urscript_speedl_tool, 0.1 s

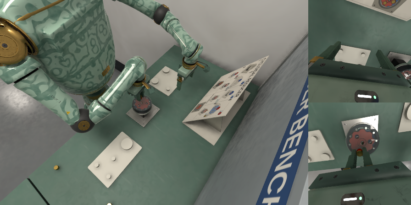R -74 688 470, 0 100 0, -56 0 -83, 19. L 162 695 576, 0 100 0, -64 0 -77, 108. Base. Camera 806, -1 84 54, 100 1 0

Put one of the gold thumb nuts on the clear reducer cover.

speedl(in_tool([0.001, 0.000, 0.005, 0.00, -0.01, 1.05]), a=5) # right
rq_move(233) # right
speedl(in_tool([0.000, 0.000, 0.000, 0.00, 0.00, 0.00]), a=5) # left
rq_move(5) # left
set_base([0.000, 0.000, 0.00])
